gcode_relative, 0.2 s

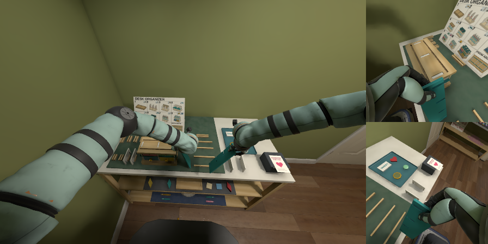R 434 -225 1078, 30 42 -86, -6 -89 -46, 1, tips 13 32 104, 18 45 105, 3 46 105. L 504 32 998, 50 -29 -82, -1 -94 33, 1, tips 13 -31 104, 18 -45 105, 3 -45 104. Base. Camera 77 2 1595, 74 3 -68, 4 -100 0

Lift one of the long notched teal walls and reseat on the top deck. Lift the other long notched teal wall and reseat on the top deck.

T1 G91 G1 X0.0 Y0.0 Z0.0 A0.0 B0.0 C0.0 S0.0
T2 G91 G1 X0.3 Y0.2 Z-0.4 A0.0 B1.7 C-0.6 S0.0
